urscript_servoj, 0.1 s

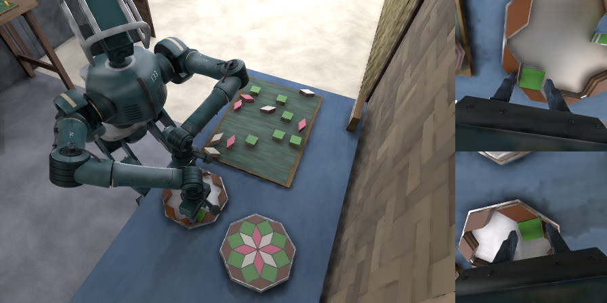R joints 115 24 -125 84 -64 71 34, 519 -137 41, 0 0 -100, 25 -97 0, 54. L joints 104 5 -102 94 -76 79 101, 388 -59 42, 0 0 -100, 25 -97 0, 54. Torso joints 255. Base. Camera 854 -358 902, -40 44 -80, 74 67 0
servoj([2.0049, 0.4188, -2.1749, 1.4734, -1.1100, 1.2308, 0.6002]) # right
rq_move(130) # right
servoj([1.8230, 0.0798, -1.7754, 1.6423, -1.3289, 1.3751, 1.7618]) # left
rq_move(130) # left
set_torso([0.255])
set_base([0.000, 0.000, 0.0000])

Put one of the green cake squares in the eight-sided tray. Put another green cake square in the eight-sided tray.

servoj([2.0128, 0.4202, -2.1703, 1.4727, -1.1050, 1.2410, 0.5985]) # right
servoj([1.8307, 0.0812, -1.7678, 1.6416, -1.3208, 1.3834, 1.7599]) # left
